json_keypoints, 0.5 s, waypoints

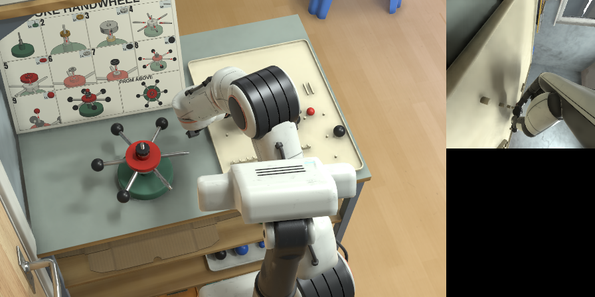R 548 -161 927, -43 -75 -49, 87 -50 0, 12, tips 22 42 176, 22 88 177, 9 62 94, -14 58 83, -30 58 75. Base. Camera -352 344 2333, 51 -19 -84, -30 -95 3
{"arm": {"points": [599.6, -70.4, 986.1, 533.9, -152.9, 926.7, 561.3, -168.7, 926.8], "thumb": [21.6, 42.2, 176.1], "index": [22.0, 88.4, 177.4], "middle": [9.4, 62.0, 94.3], "ring": [-13.5, 57.5, 83.3], "little": [-30.2, 57.8, 75.5]}, "base": [0.0, 0.0, 0.000]}

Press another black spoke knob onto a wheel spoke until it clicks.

{"arm": {"points": [599.8, -69.9, 1014.3, 539.2, -155.2, 954.8, 556.5, -165.2, 954.9], "thumb": [22.4, 50.3, 174.2], "index": [23.1, 80.2, 175.3], "middle": [9.4, 62.5, 90.3], "ring": [-14.7, 59.9, 79.6], "little": [-30.3, 58.9, 72.5]}, "base": [0.1, 0.0, 0.000]}
